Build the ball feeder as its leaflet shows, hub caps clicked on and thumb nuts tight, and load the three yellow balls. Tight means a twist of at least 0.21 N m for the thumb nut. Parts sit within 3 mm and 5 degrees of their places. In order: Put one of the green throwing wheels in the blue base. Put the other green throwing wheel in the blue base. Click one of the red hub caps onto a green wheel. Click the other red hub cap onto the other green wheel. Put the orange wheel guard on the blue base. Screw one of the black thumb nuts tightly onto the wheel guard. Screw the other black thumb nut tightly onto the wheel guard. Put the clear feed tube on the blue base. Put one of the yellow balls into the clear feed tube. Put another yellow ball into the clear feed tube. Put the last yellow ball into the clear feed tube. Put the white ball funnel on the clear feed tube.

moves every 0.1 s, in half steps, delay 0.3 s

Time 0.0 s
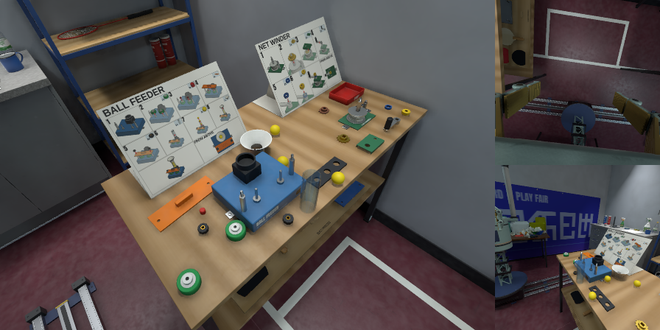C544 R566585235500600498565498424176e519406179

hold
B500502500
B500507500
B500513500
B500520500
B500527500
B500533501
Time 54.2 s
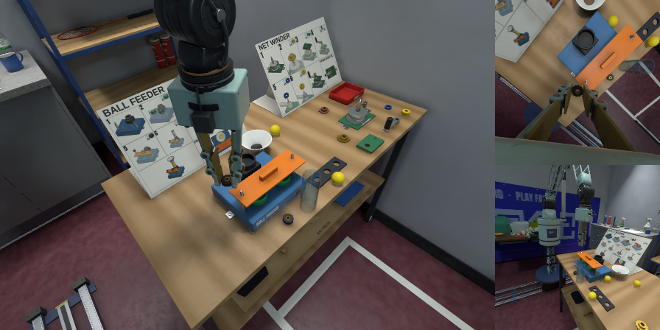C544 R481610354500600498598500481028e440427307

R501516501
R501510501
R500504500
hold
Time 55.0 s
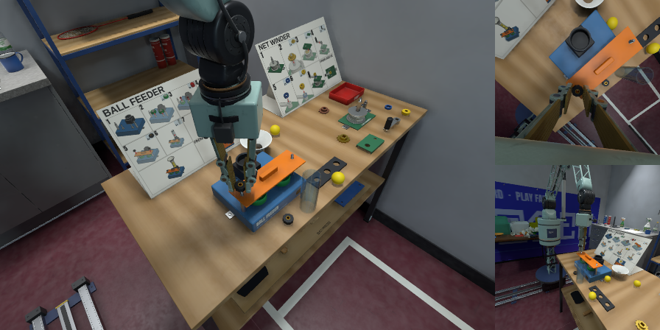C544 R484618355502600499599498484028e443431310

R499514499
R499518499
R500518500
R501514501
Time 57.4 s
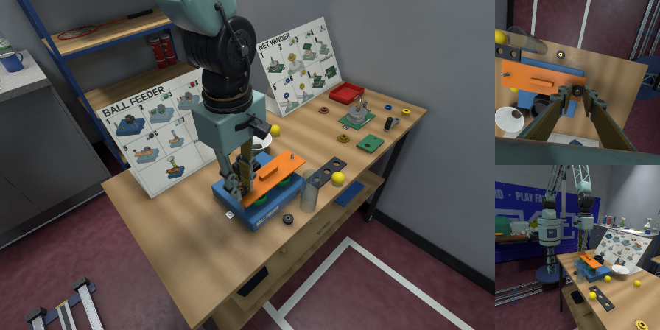C544 R485622353498600500429498429028e445434311

R500504500500500500505
hold
hold
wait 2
R503498503
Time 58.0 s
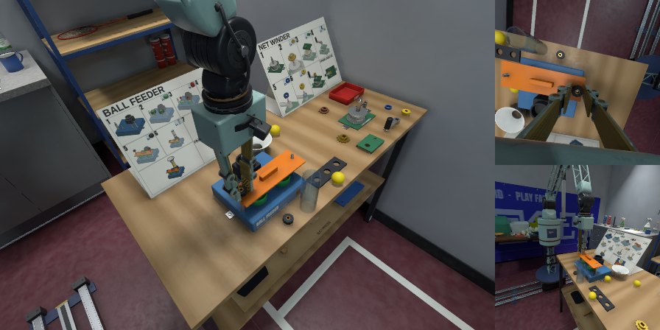C544 R485623353498600500429498429033e445435312

R504494507
R500494514
R486496524
R481498521
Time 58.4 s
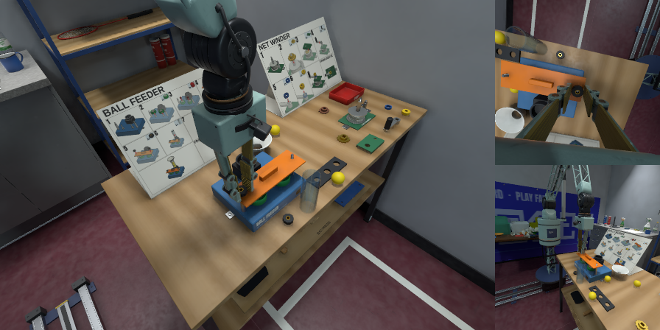C544 R485622353498600500429498429033e445435312

R481498504
R499498479
R528500457
R543502458
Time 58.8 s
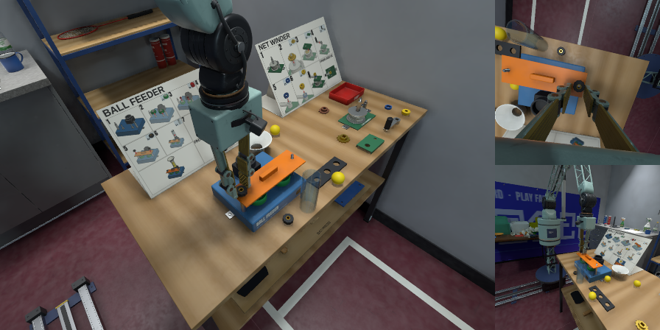C544 R482622356498600499429498429033e442434314

R533502483
R504502519
R472502543
R460500540
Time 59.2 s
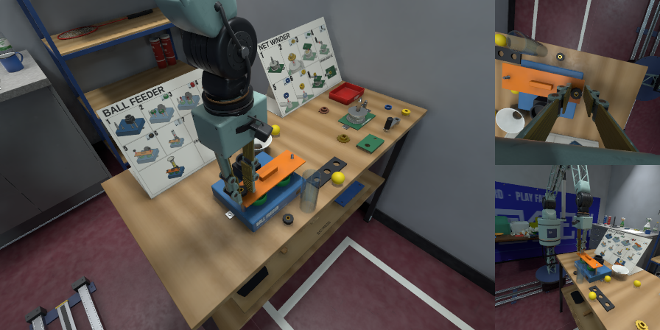C544 R488622349498600501429499429033e447434309

R467500514
R496500481
R528500457
R540500458
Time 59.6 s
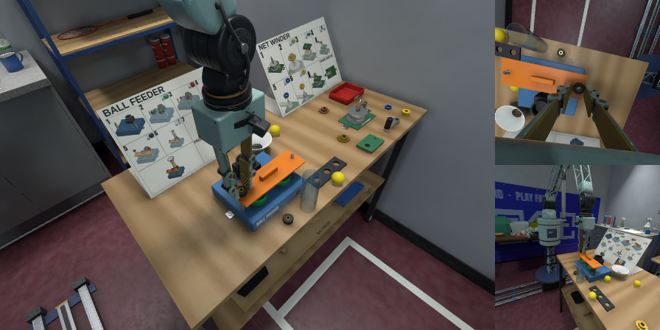C544 R482622356498600499430497429033e442435314

R532500484
R505500517
R473502544
R460500542
